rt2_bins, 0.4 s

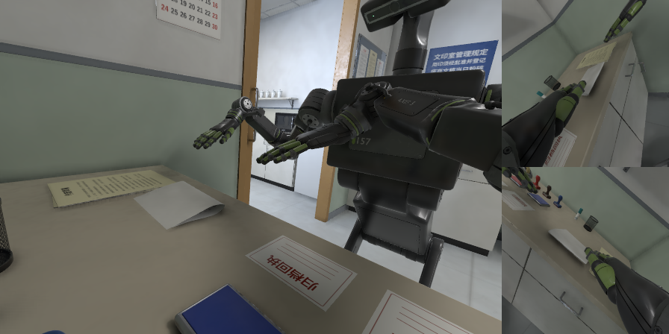R 222 -468 910, 16 8 -98, 97 19 17, 30, tips 56 104 75, 26 143 98, 4 153 102, -18 145 98, -40 123 85. L 255 -119 921, 9 -14 -99, -71 68 -17, 30, tips 56 -104 75, 27 -144 97, 4 -153 102, -18 -145 97, -40 -124 84. Camera 700 153 1055, -69 -69 -23, -71 70 6

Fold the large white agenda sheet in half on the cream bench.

1 128 128 128 128 128 128 177 128 128 128 128 128 128 128 128 128 128 128 128 128 128 128 128 128 128 128 128 128 177 128 128 128 128 128 128 128 128 128 128 128 128 128 128 128
